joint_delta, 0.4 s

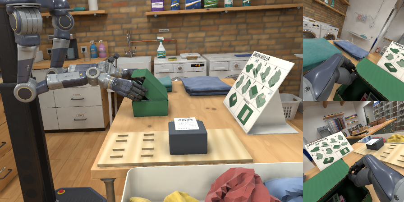R joints 40 -13 -55 101 -57 -33 114, 522 -113 981, 76 40 -51, 53 -84 12, 0, tips 21 41 123, 25 59 128, 4 52 125, -12 46 120, -28 49 110. L joints 32 -11 -49 100 -58 -35 118, 524 114 982, 77 -40 -51, -52 -84 -13, 0, tips 18 -43 123, 20 -61 127, 2 -56 128, -12 -45 120, -27 -49 110. Torso joints 696. Base. Camera 613 -1313 1283, -4 96 -28, 100 3 -5

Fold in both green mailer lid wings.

R495505501497521500481509t500495500i504506500m500505500r500505500l500505500 L496500504498525506478500t499490496i500514496m502510495r500499501l500500500 B500500500
